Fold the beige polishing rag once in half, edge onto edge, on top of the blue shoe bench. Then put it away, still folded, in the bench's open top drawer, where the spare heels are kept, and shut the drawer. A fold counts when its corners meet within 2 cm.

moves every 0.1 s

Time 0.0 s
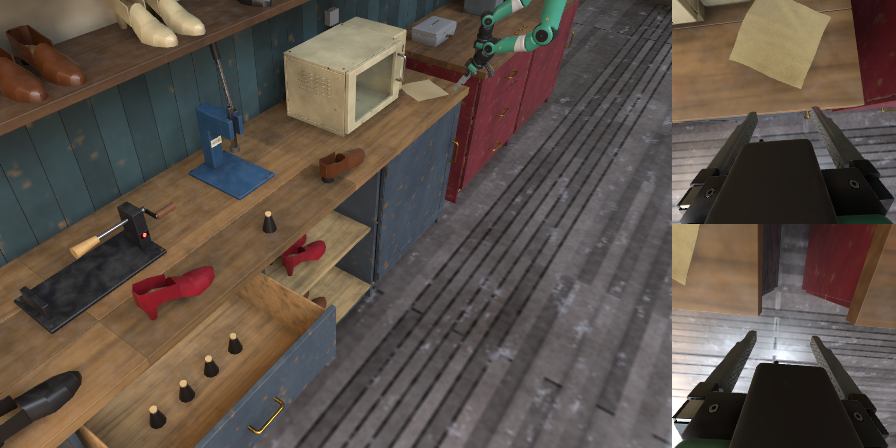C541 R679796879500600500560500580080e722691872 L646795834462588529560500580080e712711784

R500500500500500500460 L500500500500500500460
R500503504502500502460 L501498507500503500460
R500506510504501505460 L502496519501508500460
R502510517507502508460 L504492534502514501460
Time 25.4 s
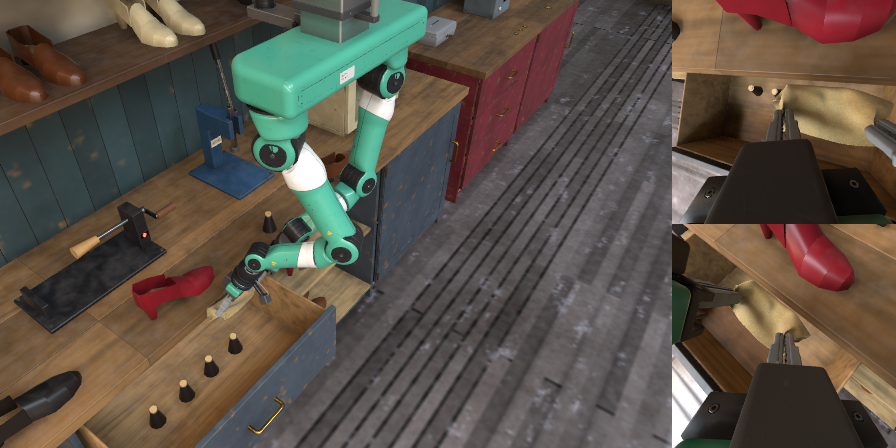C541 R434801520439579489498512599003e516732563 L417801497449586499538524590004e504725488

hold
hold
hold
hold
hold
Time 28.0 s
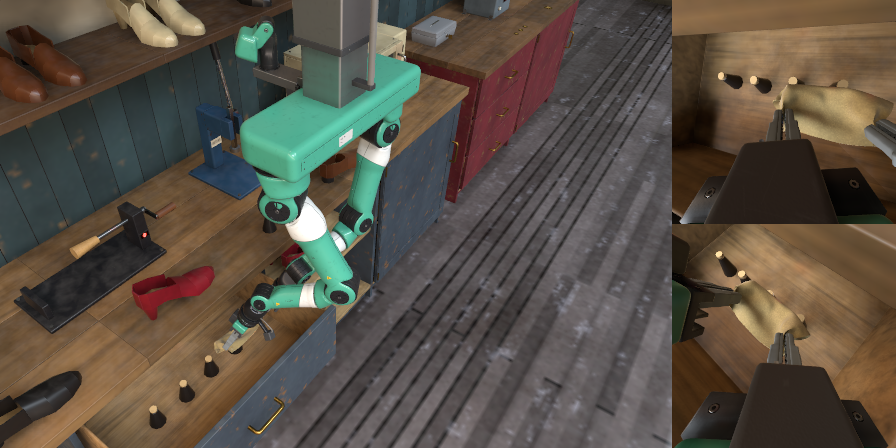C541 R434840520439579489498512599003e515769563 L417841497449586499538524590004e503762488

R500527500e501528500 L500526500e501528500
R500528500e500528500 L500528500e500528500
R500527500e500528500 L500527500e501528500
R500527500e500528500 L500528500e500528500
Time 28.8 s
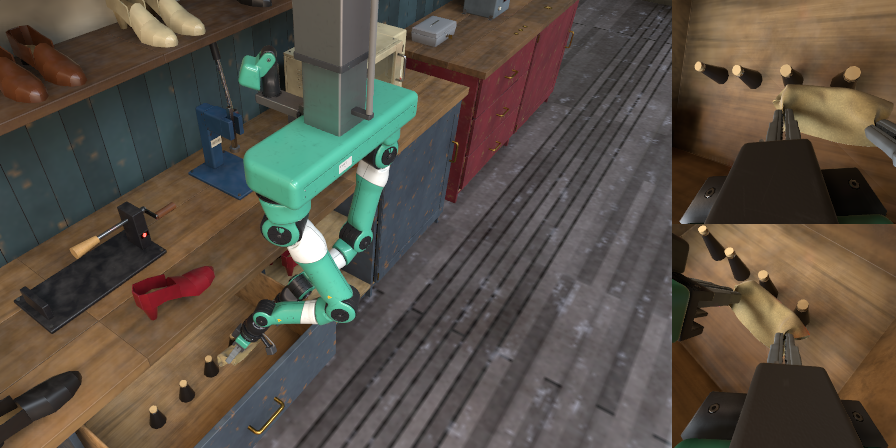C541 R434857520439579489498512599003e516787563 L417857497449586499538524590004e504780488

R500507500 L500507500
hold
hold
hold
hold
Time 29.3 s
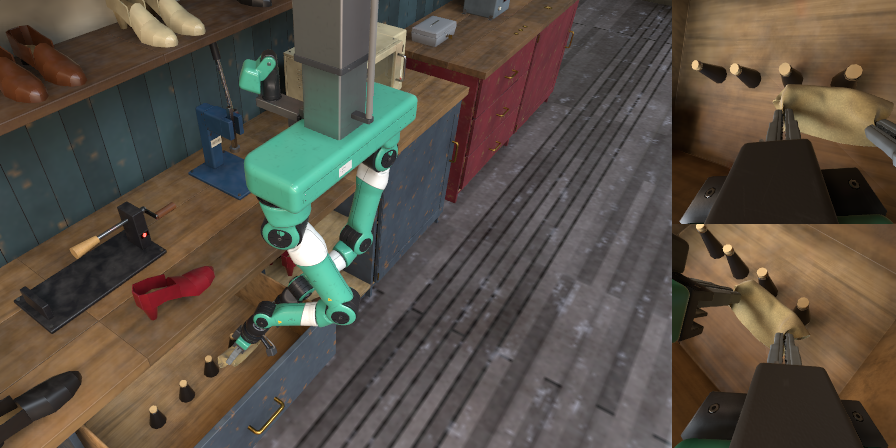C541 R434858520439579489498512599003e516790563 L417858497449586499538524590004e504782488

R500512499501500497500 L500512499500500498500
R501524498501499494500 L501524498500500495500
R501535497502499491500 L502535498500500493500
R503538497502499490500 L503538498500500492500
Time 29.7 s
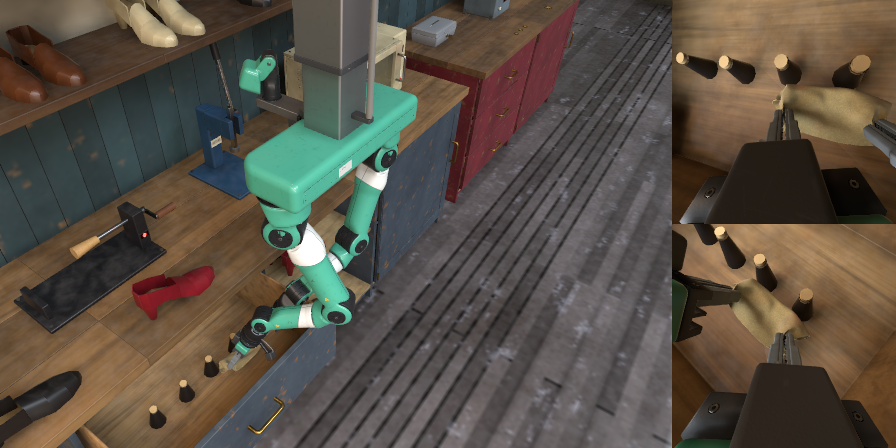C541 R434865519444582490498511599003e512788561 L417866496453588499539522589004e501784490

R507539498502499489500 L507538498501499491500
R512537498502499488500 L511537498501499490500
R514534499502499489500 L514534499501499490500
R514528499502499490500 L514529500501500491500
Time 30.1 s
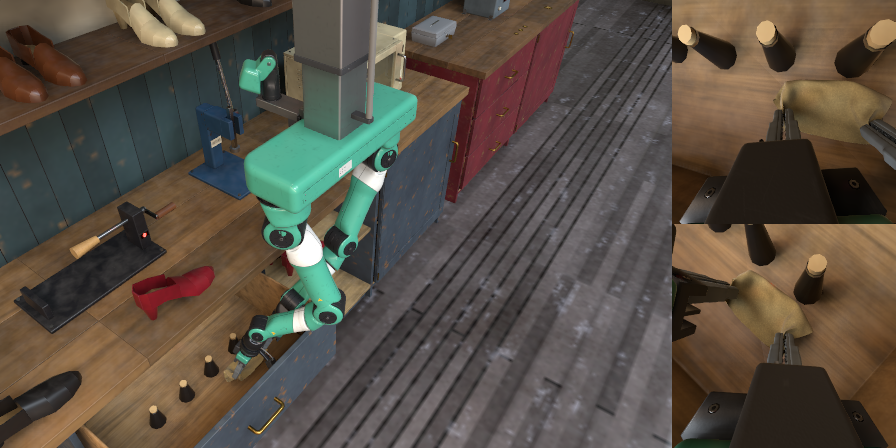C541 R437877519454589491499509600003e504784554 L420877496463593499540517590004e495787492

R511519500501499493500 L510519500
L506510500
hold
L501501500500500499500
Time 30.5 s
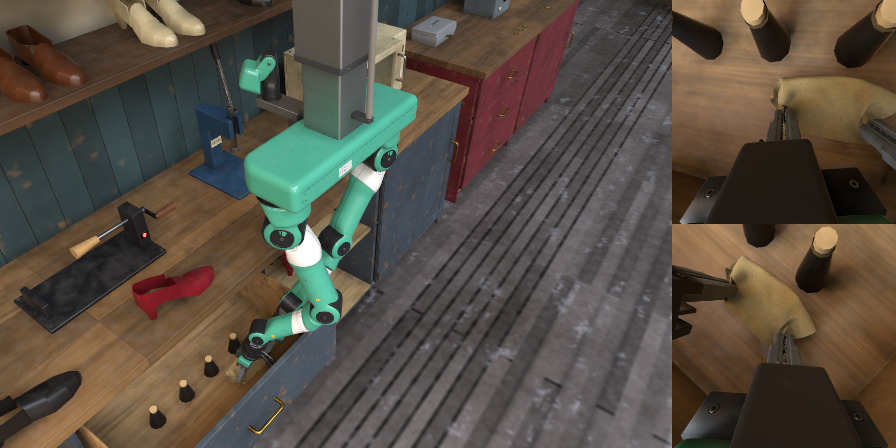C541 R439881519459591492498509600003e499781551 L422881496466594499541515590004e493787492

hold
hold
L500500500
hold
R500500500501500500523 L500500499500500500522
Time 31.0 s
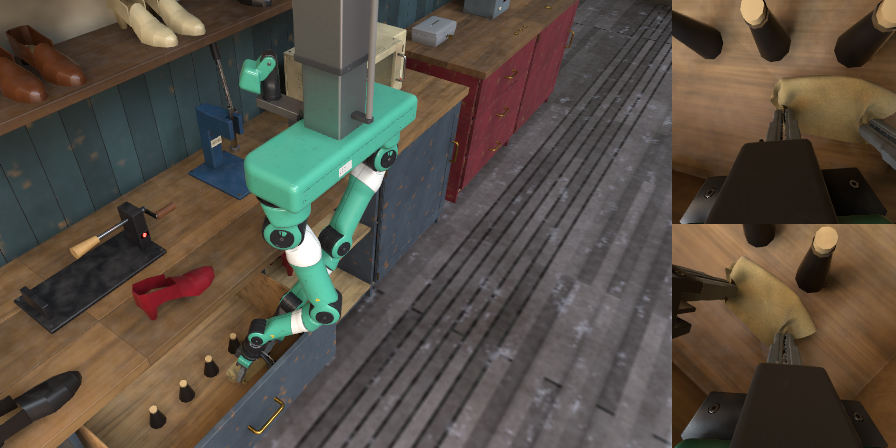C541 R439881519459591492498509600003e499781551 L422881496467594499541515590004e493787492

R501500502 L499500498
R502499503 L498499497
R503498504 L497498497
R503497504 L497498497
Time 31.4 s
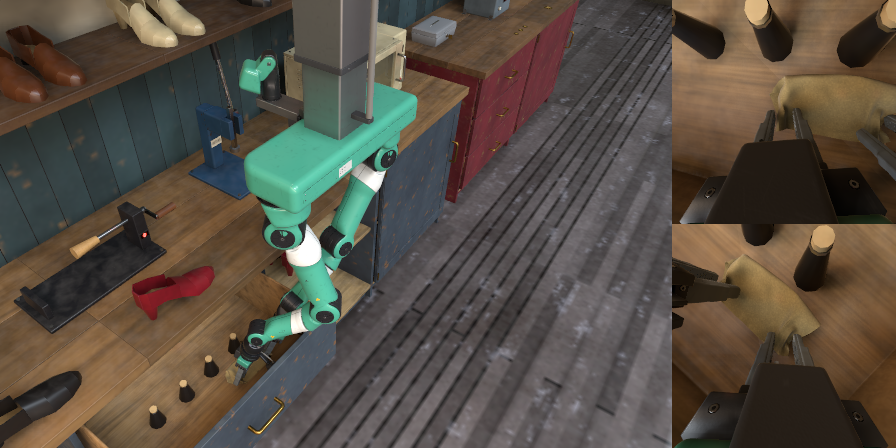C541 R440880520459591492498508600026e500782552 L422881495467594499541515590026e492788493

R502497503 L497497497
R501494503 L497493497
R500487502 L497486497
R497479500498500501500 L495478496499499502500
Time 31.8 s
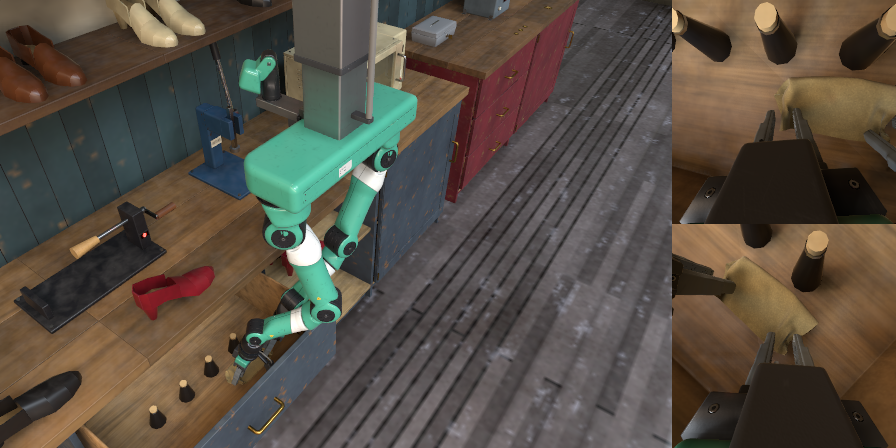C541 R440878520459591492499508600026e504785554 L421878494467594499541515590026e493787494

R493471496496501504500 L492471495499498506500
R489467493494502507500 L489467493499496509500
R486465491492503509500 L487465491499495512500
R485466490491503509500 L487466491499495512500
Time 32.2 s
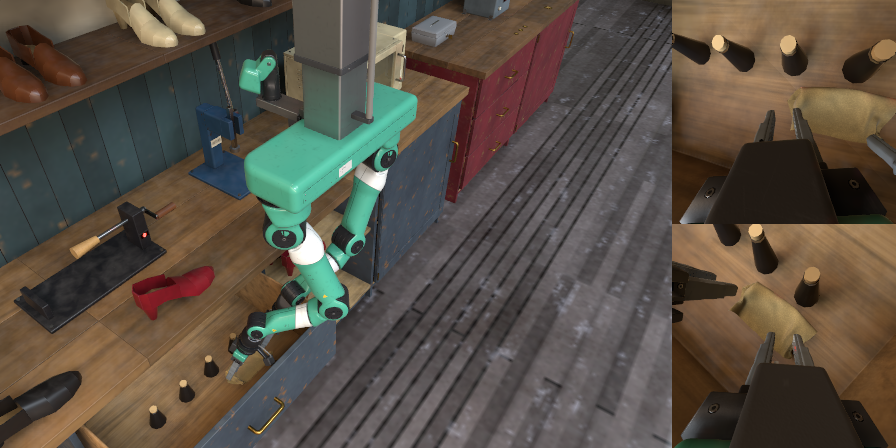C541 R437867518452587487500514599026e510788559 L417867492458591497536519591026e498786495

R485469490492503509500 L487469492498495512500
R489476492494502507500 L490476494499496509500
R493486495 L494485496499498506500
hold
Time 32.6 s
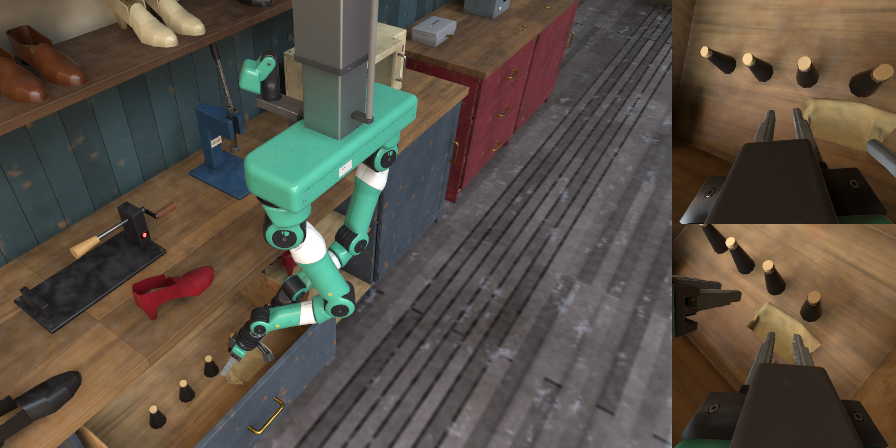C541 R434860516446582483501521598026e512789561 L414860490450586495530523592026e502784495

R499498500
hold
hold
R497486497497499503500 L494491491498497503474
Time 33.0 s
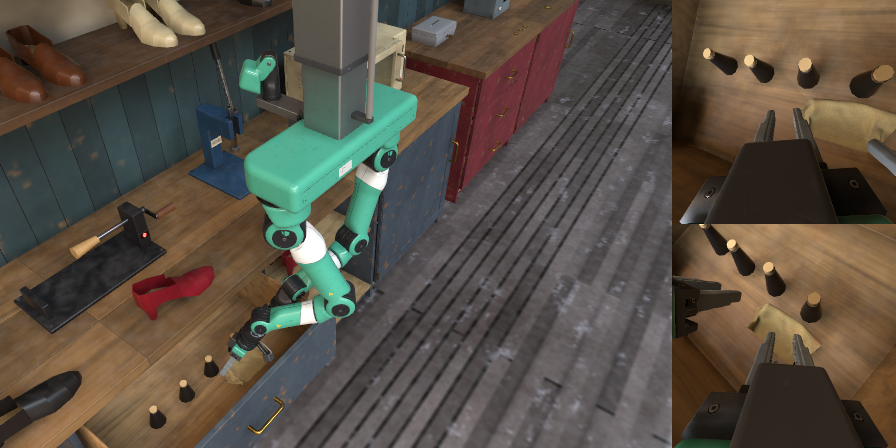C541 R433860516446582483501521598026e512789562 L414860490449586494530524592026e502784495

R494472494493498506500 L488479481497493507500
R491456492490497509500 L480466469495489511500
R490447490488496511500 L476457461494487514500
R489441489487495512500 L473452456492486516500
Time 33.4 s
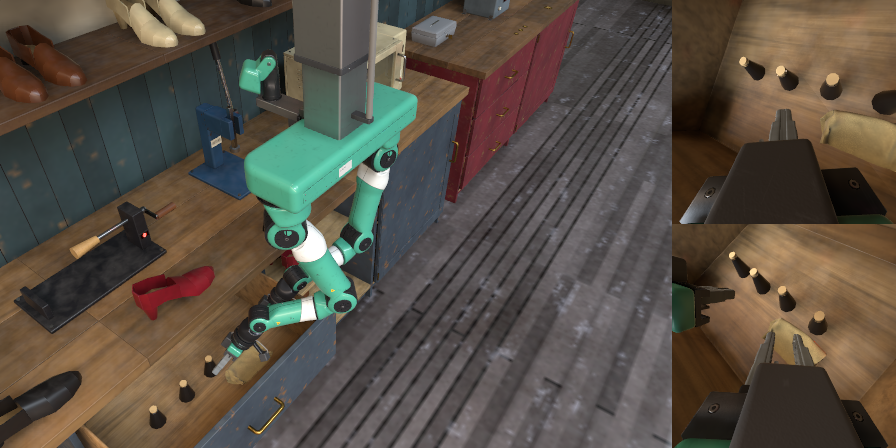C541 R431848514440576475496529596026e516790565 L409851482442580486519530594000e502783499

R489439490487495513500 L472450453492485516500
R492440495489493514500 L473449453492485516500
R497443502493492516500 L477450451492485515500
R501447509497491517500 L489454447491486512500
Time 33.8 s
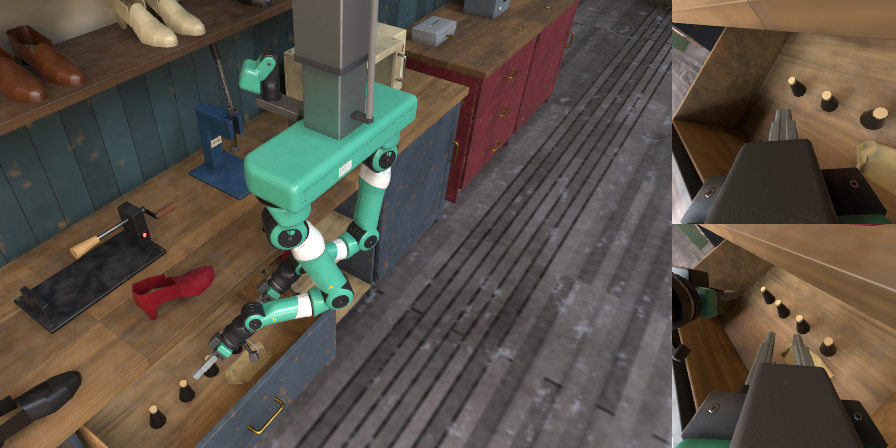C541 R428827512431561461482539591026e521791569 L399833466432566468495539592000e500784503

R504450513499490518500 L503460443490487509500
R506452515501490518500 L514464439489488505500
R506454515501490518500 L520466438490489504500
R506458514502491517500 L522467437490489503500
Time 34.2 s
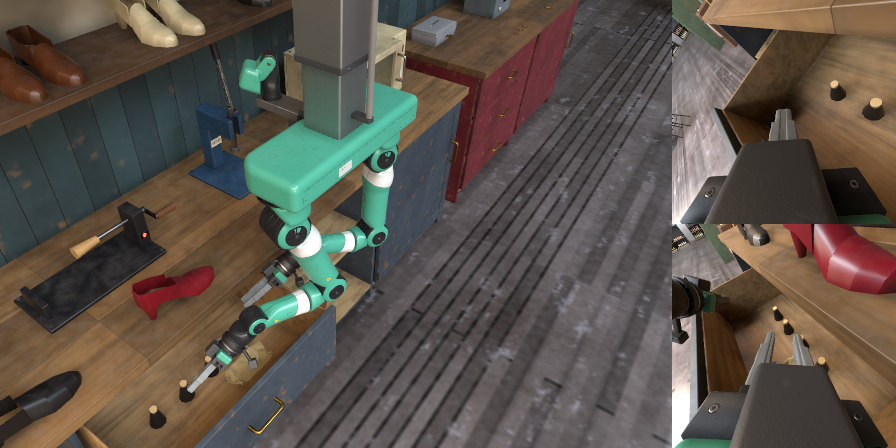C541 R431812517425547453465532588026e529791574 L402821447433557453481548586000e494785511

R505465512501493515500 L523469438490488502500
R503477508501495510500 L529476441491485501500
R501488504 L536485445493482500500
L542493449495479500500
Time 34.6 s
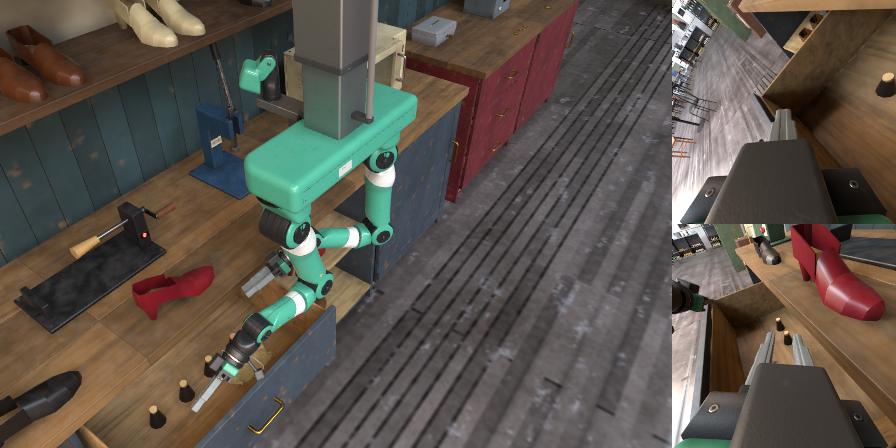C541 R432804520423540450457527586026e533791576 L411814428440551438467555577000e485787515

R500499500 L545500453496477499500
L544509457498478498500
L541521464500482495500
L529538477504490491500
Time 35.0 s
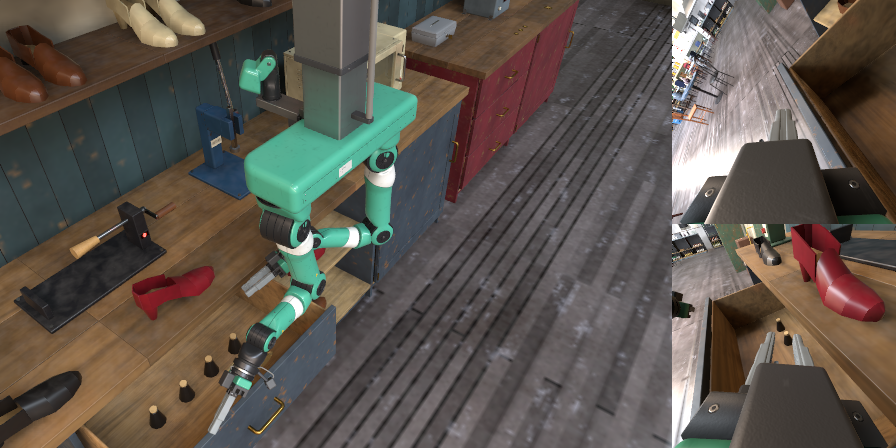C541 R432804520423540449457527586026e533791576 L424817414457551425452557567000e480788514

L516551490508499488500
L501548505509506488500
L490535514508510492500
L481520520506511496500
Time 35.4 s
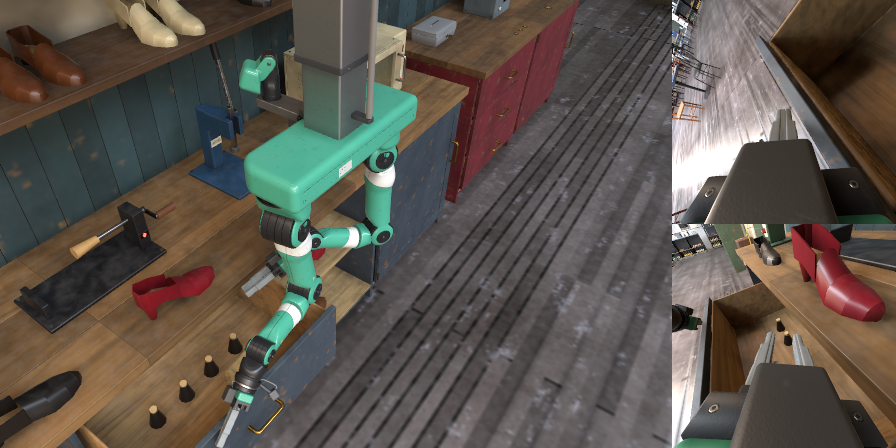C541 R432804519423540449457527586026e533791576 L425830415459561432463556574000e477789511

L475510522504511500500
L469508526504513502500
L464509531504514503500
L460510535504516504500
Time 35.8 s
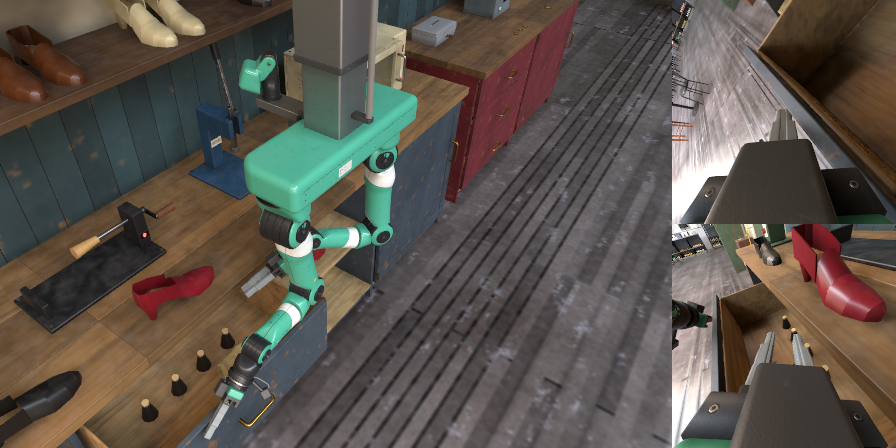C541 R432804519423540449457527586026e533791576 L415831422449562441472553580000e478789510

L458511539504517504500
L456512542504519505500
L453507540504519506500
L452505539504519506500
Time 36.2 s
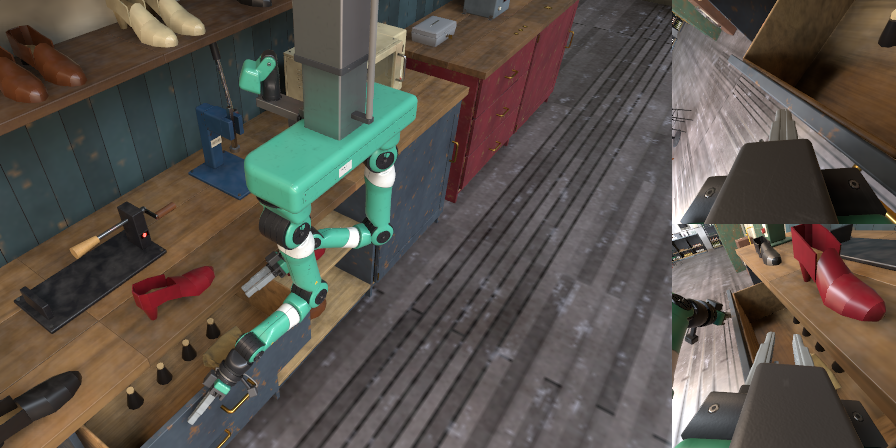C541 R432804519423540450457527586026e533791576 L401834434436562455486548586000e481789509

L452504539505517507500
L452503538506516508500
L452503538507515510500
L452502537507514511500
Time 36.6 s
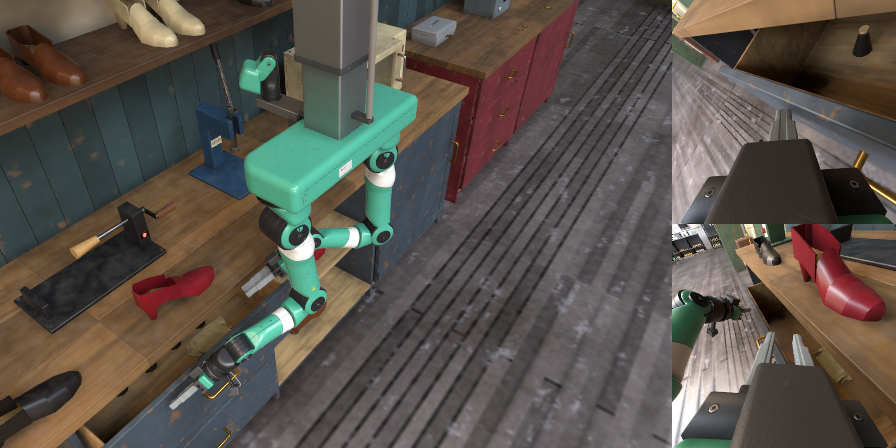C541 R432804519423540450457527586026e533791576 L386836446424558471497542591000e480790504

L453501536507513511500
L455500533507513510500
L459500530506512509500
L464500526505510507500
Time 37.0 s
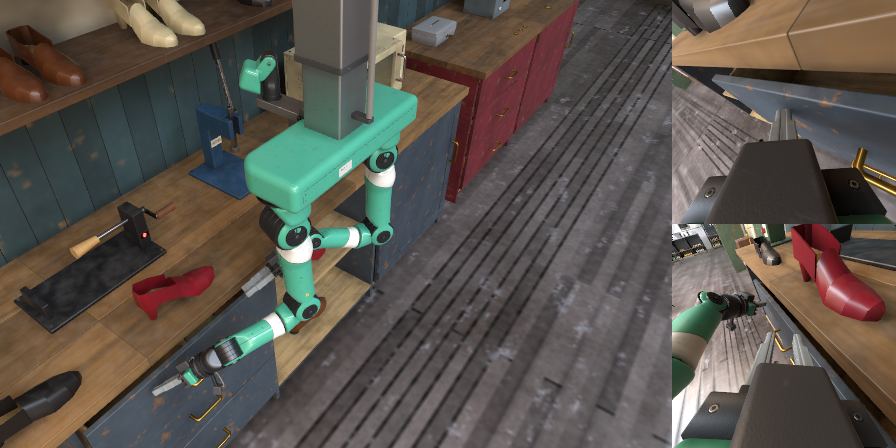C541 R432804519423540450457527586026e533791576 L372836457415551486506535593000e475791499

L470500522504508506500
L477500518504506505500
L483500514503505504500
L489500509
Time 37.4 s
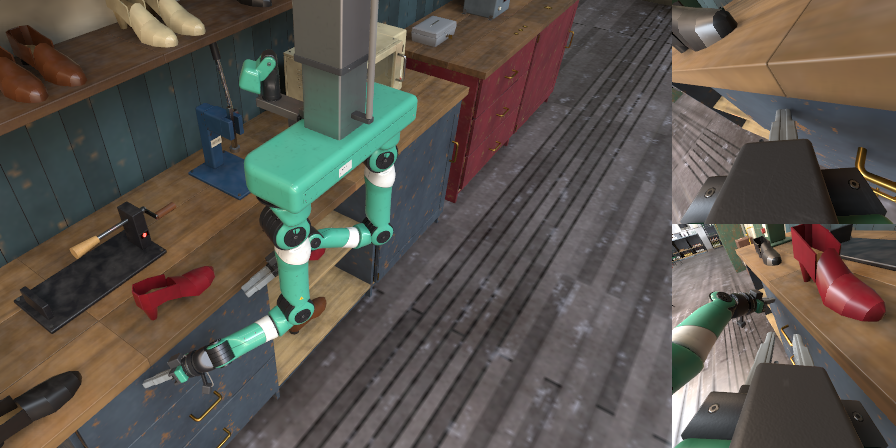C541 R432804519423540450457527586026e533791576 L365836463412546494510532594000e471791496

L494500505501502501500
hold
hold
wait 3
R499500502
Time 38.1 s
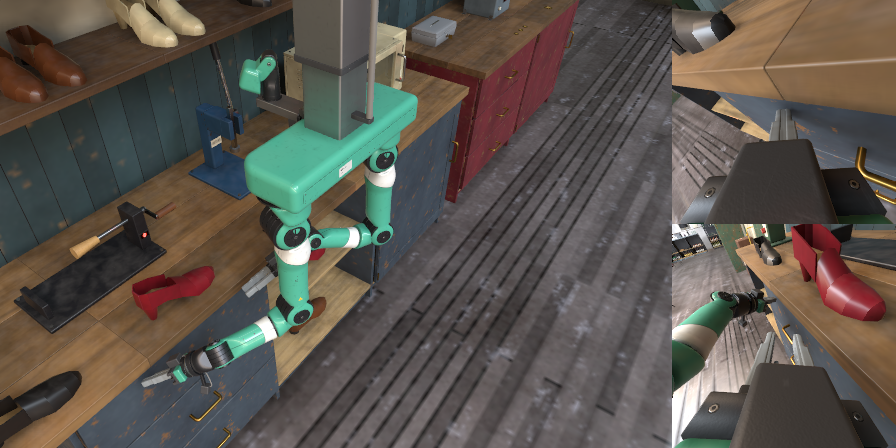C541 R432804519423540449457527586026e533791576 L364836463411546495511532594000e471791495

R498500502
hold
hold
hold
L509498495500497500540
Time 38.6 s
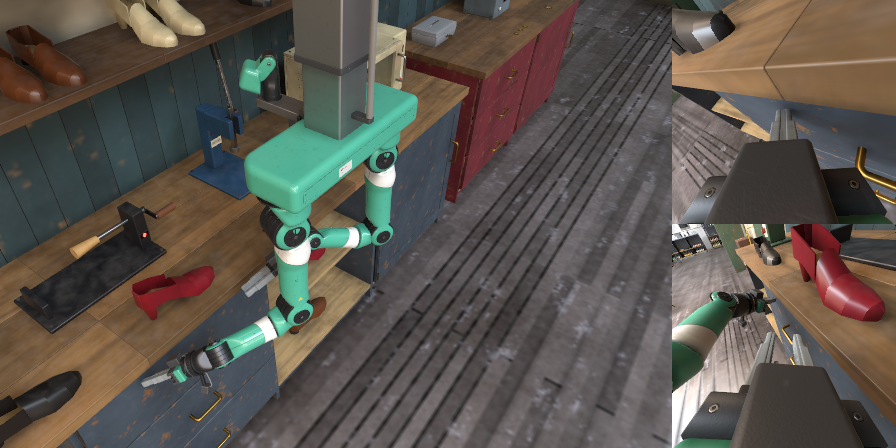C541 R432804520423540449457527586026e533791576 L364836463411546495511532594000e471791495

L519497488500493500500
L533495479500488500500
L542495473500485500500
L545494470500484500500
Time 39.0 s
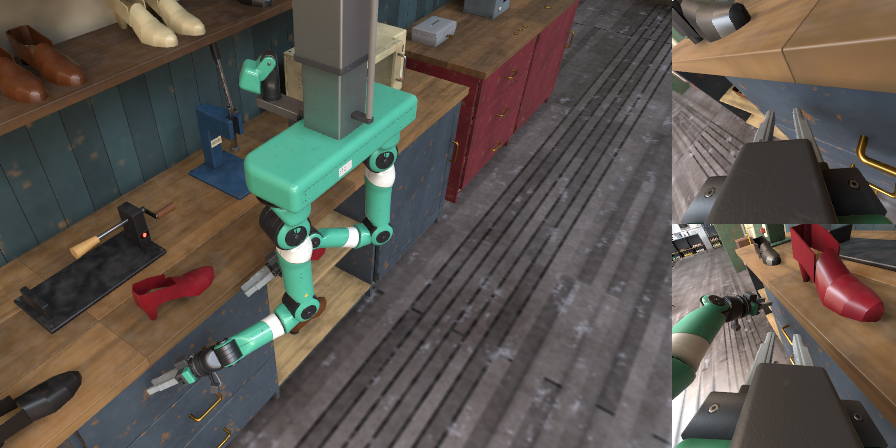C541 R431804520423540449457527586026e533791576 L372835458412546486502532595034e476791499

L545494470500484500500
L541494473500486500500
L534495478500488500500
L522497486499492500500
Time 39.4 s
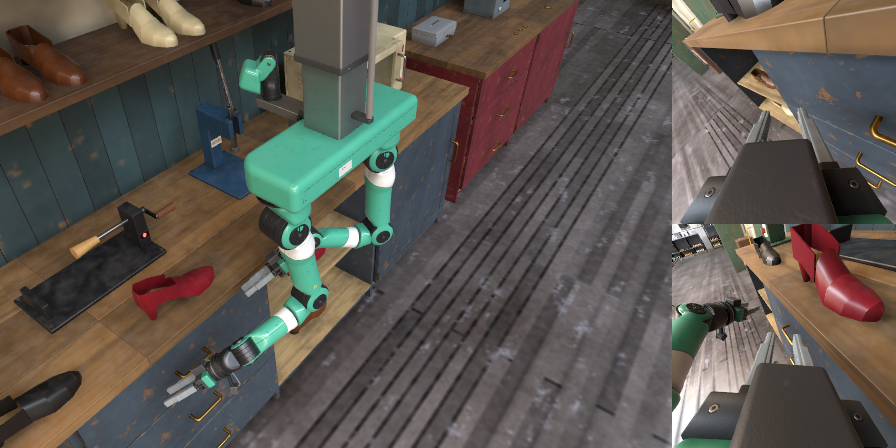C541 R431804520423540449457527586026e533791576 L386833449416546473487531594040e481789506

L511499492
hold
L501500498500499500500
hold
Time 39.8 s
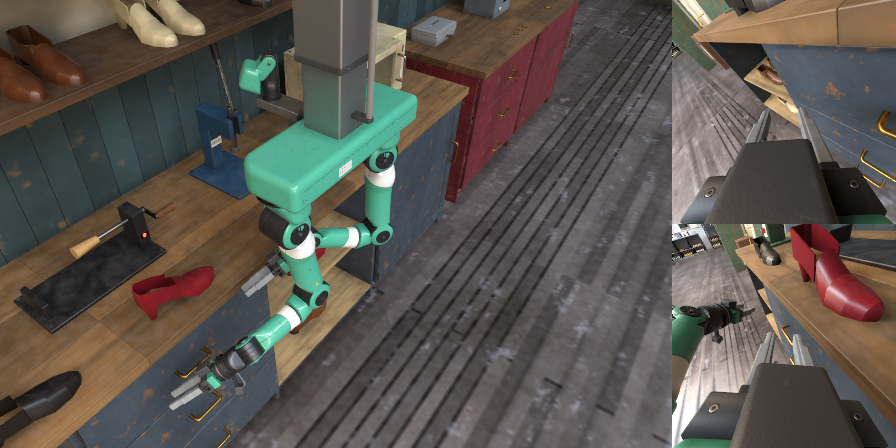C541 R431804520423540449457527586026e533791576 L388832447417546469483532593040e482789508

hold
hold
hold
hold
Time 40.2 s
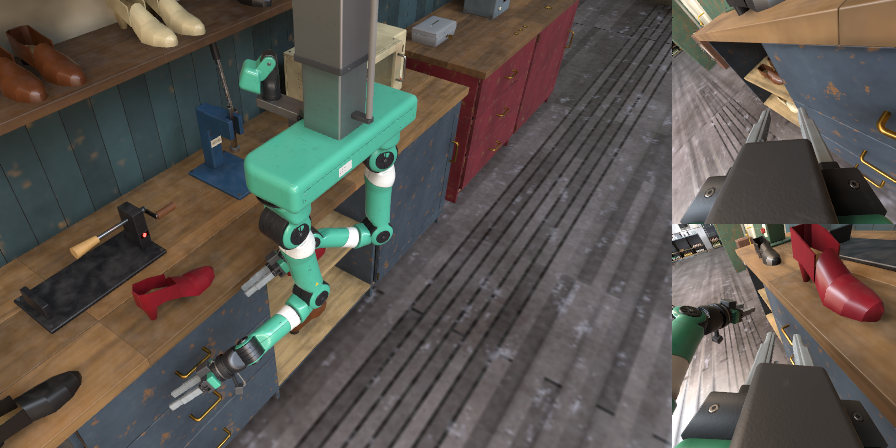C541 R431804520423540449457527586026e533791576 L388832447417546469483532593040e482789508

hold
hold
hold
hold
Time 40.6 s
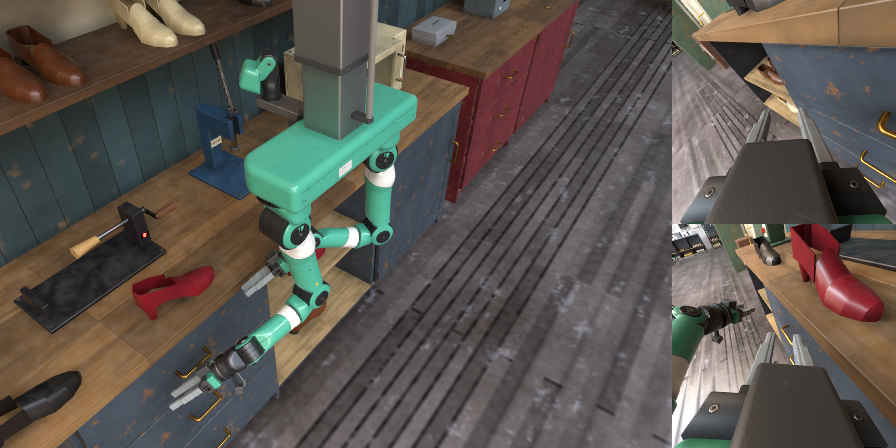C541 R431804520423540450457527586026e533791576 L388832447417546469483532593040e482789508

done
